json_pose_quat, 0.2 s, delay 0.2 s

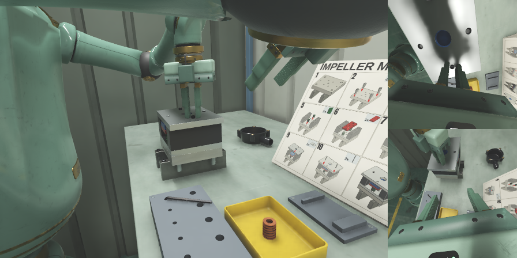R 510 -117 248, -23 67 -71, 95 32 0, 70. L 418 54 169, 0 0 -100, 87 -49 0, 15. Base. Camera 265 -479 287, 26 92 -27, 95 -29 -7
{"right": {"position": [0.510, -0.117, 0.248], "rotation": [0.312, -0.540, -0.750, -0.222], "gripper": 0.070}, "left": {"position": [0.418, 0.054, 0.169], "rotation": [0.002, 0.862, 0.506, -0.001], "gripper": 0.015}, "base": [0.000, 0.000, 0.000]}

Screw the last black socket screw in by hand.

{"right": {"rotation": [0.312, -0.539, -0.750, -0.222]}, "left": {"position": [0.418, 0.054, 0.170], "rotation": [0.002, 0.806, 0.592, -0.001]}}
